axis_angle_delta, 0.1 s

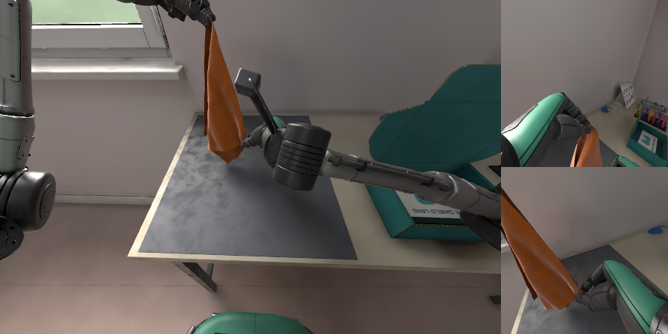R 509 32 132, 39 63 -67, 85 -53 0, 0, tips 15 38 126, 17 51 126, 6 43 68, -10 40 61, -21 40 55. L 560 100 349, -13 -78 -61, -87 39 -31, 0, tips 13 -43 125, 17 -51 126, 7 -45 63, -10 -43 56, -22 -41 51. Base. Head 3 34. Camera 191 5 394, 67 5 -74, 6 -100 -1

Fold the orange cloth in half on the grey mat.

right thumb: 0.3 3.1 -1.4; index: 0.5 -2.8 -1.4; middle: 0.0 0.0 -0.3; ring: 0.0 0.1 -0.3; little: 0.0 0.1 -0.2
left position: 0.0 0.0 0.0; thumb: 0.5 -2.9 -1.2; index: 0.6 2.8 -1.4; middle: 0.0 0.0 0.0; ring: 0.0 0.0 0.0; little: 0.1 0.1 0.1
head: 0.1 0.0
